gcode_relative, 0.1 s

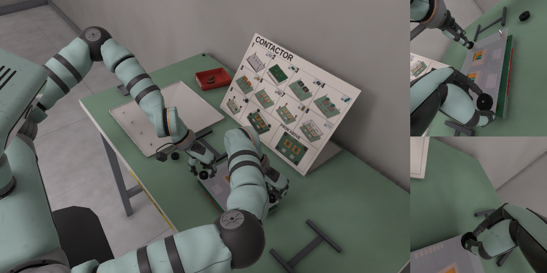R 624 -150 926, 1 0 -100, 58 -81 1, 5, tips 15 27 104, 13 52 105, 5 38 52. L 504 16 917, 0 -1 -100, -76 66 0, 20, tips 13 -16 104, 13 -62 105, 5 -36 62. Base. Camera 211 -488 1647, 36 61 -70, 86 -51 0

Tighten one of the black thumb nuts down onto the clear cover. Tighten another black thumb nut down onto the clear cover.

T1 G91 G1 X0.0 Y0.0 Z0.0 A0.0 B0.0 C0.0 S0.0
T2 G91 G1 X0.0 Y0.0 Z0.0 A0.0 B0.0 C0.0 S12.6
T2 M100 (thumb) 0.1 -1.4 0.0
T2 M100 (index) 0.0 3.6 0.0
